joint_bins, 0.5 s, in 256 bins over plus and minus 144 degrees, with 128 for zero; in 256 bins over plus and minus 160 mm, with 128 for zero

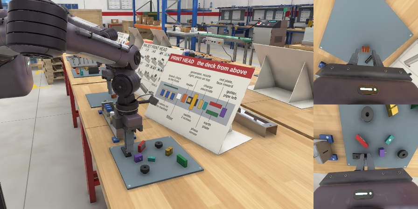R joints 116 65 -129 116 -71 3 -50, 409 -308 932, 0 0 -100, 14 -99 0, 8. L joints 112 49 -125 99 -70 11 79, 493 281 945, 0 0 -100, 85 53 0, 38. Torso joints 755. Base. Camera 230 -995 1329, 35 87 -34, 93 -37 0

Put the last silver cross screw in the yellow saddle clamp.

132 119 133 130 125 135 132 0 128 128 128 128 128 128 128 88 128 128 128 128
